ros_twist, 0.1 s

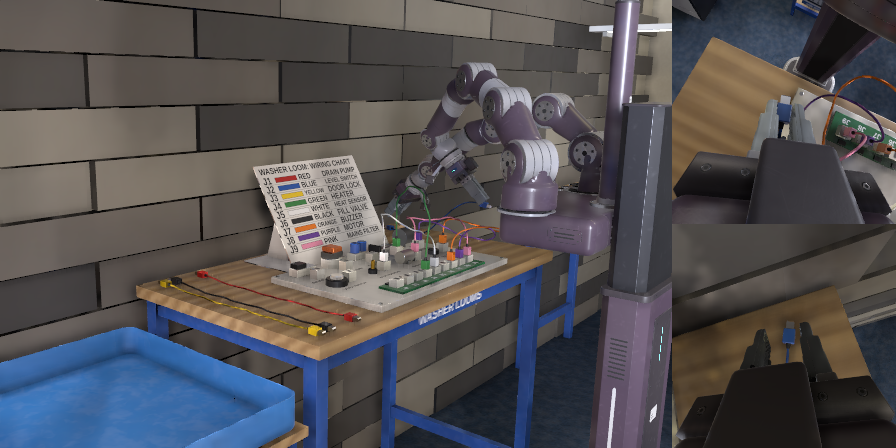R 725 -225 51, 68 -10 -73, -14 -99 0, 37. L 334 -103 154, -63 -18 -76, -27 96 0, 17. Base. Camera -636 1673 479, 63 -75 -20, -76 -65 1

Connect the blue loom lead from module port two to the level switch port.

right_twist: {linear: {x: 0.013, y: -0.013, z: -0.051}, angular: {x: -0.03, y: -0.16, z: -0.12}}
right_gripper: {position: 0.034}
left_twist: {linear: {x: 0.000, y: 0.000, z: 0.000}, angular: {x: 0.00, y: 0.00, z: 0.00}}
left_gripper: {position: 0.000}
cmd_vel: {linear: {x: 0.000, y: 0.000}, angular: {z: 0.00}}
